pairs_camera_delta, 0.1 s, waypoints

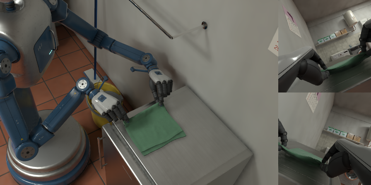R -72 141 1566, 58 74 33, 44 6 -90, 0, tips 23 58 174, 23 80 177, 10 64 89, -15 61 80, -31 59 73. L 112 58 1657, 9 100 0, -41 4 91, 0, tips 23 -58 174, 23 -81 177, 10 -64 89, -14 -61 79, -31 -60 72. Camera 2176, 4 -66 -75

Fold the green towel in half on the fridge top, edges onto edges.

R: position x=-15 y=-5 z=+29 rotation rx=-0.3 ry=+0.0 rz=+0.5 thumb thumb_x=+2 thumb_y=+20 thumb_z=-8 index index_x=+4 index_y=-22 index_z=-9 middle middle_x=+0 middle_y=+0 middle_z=+1 ring ring_x=+0 ring_y=+0 ring_z=-1 little little_x=+1 little_y=+0 little_z=+0 | L: position x=-16 y=-5 z=+29 rotation rx=+0.0 ry=+0.0 rz=-0.1 thumb thumb_x=+1 thumb_y=-18 thumb_z=-7 index index_x=+4 index_y=+22 index_z=-9 middle middle_x=+0 middle_y=+0 middle_z=+0 ring ring_x=+0 ring_y=+0 ring_z=+0 little little_x=+1 little_y=+0 little_z=+0
